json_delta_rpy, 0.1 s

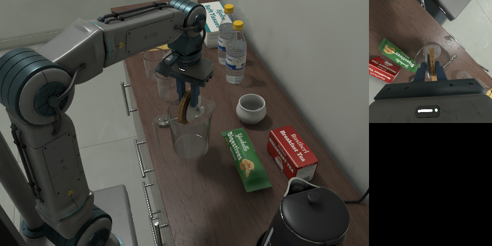R 371 206 1013, 0 0 -100, -71 71 0, 24. Camera 198 -484 1621, 16 70 -70, 96 -26 -4

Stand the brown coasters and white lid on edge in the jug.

{"arm": {"position": {"x": 0.4, "y": -0.9, "z": -8.7}, "grip": 0.16}}
